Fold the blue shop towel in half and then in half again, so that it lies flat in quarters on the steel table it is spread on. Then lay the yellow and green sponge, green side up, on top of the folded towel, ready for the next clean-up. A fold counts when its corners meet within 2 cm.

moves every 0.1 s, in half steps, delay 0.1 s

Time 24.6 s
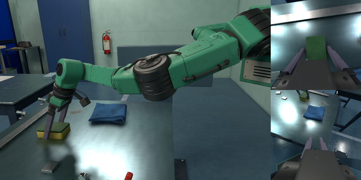C518 R534563454431572492488500599024e638510494 L426590408462592507518501598080e513531365

hold
hold
L504494499
L506466502
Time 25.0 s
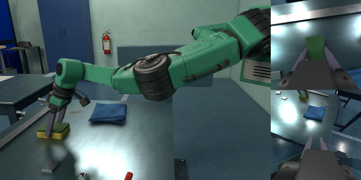C518 R534563454431572492488500599024e638510494 L427590408462592507519501598055e513531365

L509438505
L521424513e494474486
L532428520
L525456514
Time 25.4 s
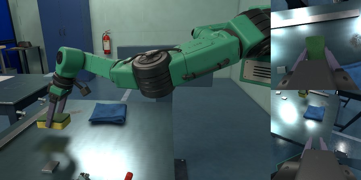C518 R534563454431572492488500599024e638510494 L429577411462592507518501598055e512526361

L511484505
hold
hold
hold
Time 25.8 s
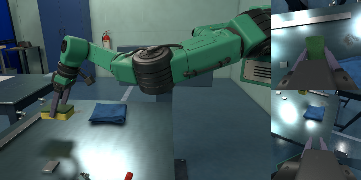C518 R534563454431572492488500599024e637510494 L431574412462592507518501598055e512526361

hold
L523488515
L545478532
L565476547
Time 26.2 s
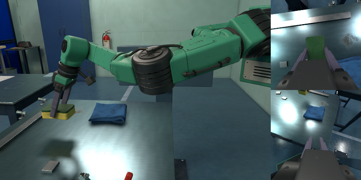C518 R534563454431572492488500599024e638510494 L434573414462592507519501598055e512526360

L578478559
L583482564
L585488565
L585496565
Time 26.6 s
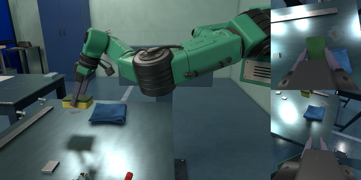C518 R534563454431572492488500599024e637510494 L450569427462592506518501598055e512528362

L586508563
L580528559
L568546552e507526531
L546554535
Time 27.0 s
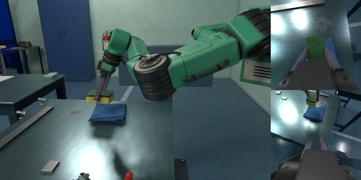C518 R534563454431572492488500599024e637510494 L468573440462592506518501598055e513534368

L525552516
L510542503
L504528499500500500525
L502514499
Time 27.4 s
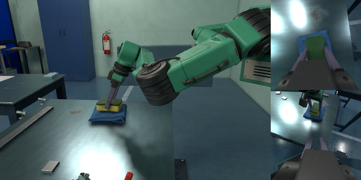C518 R534563454431572492488500599024e637510494 L472583444462592506518501598055e515537369

hold
hold
L502494499
L502474499
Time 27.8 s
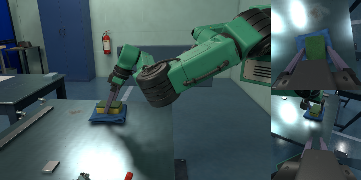C518 R534563454431572492488500599024e637510494 L472585444462592506518501598080e515537369

L502448501
L504424501
L505408497
L511402491
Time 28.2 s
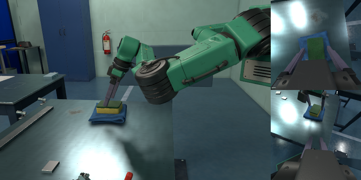C518 R534563454431572492488500599024e637510494 L472572444462592506518501598080e513534370

L518406482
L524420474e488468490
L525438472e489464480
L516464480e494474486
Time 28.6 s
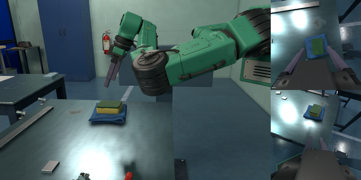C518 R534563454431572492488500599024e637510494 L476553440462592507518501598080e511527368

hold
hold
hold
hold
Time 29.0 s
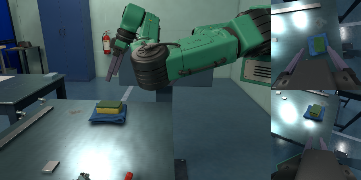C518 R534563454431572492488500599024e637510494 L477551438462592506518501598080e511525367

hold
hold
hold
hold
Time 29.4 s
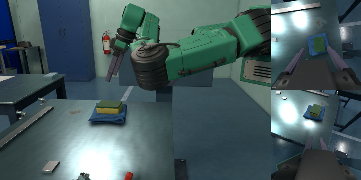C518 R534563454431572492488500599024e637510494 L477551438462592506518501598080e511525367

hold
hold
hold
hold
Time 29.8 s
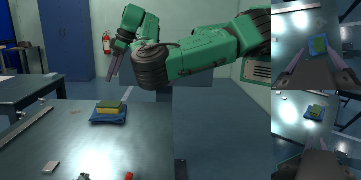C518 R534563454431572492488500599024e637510494 L477551438462592506518501598080e511525367

done
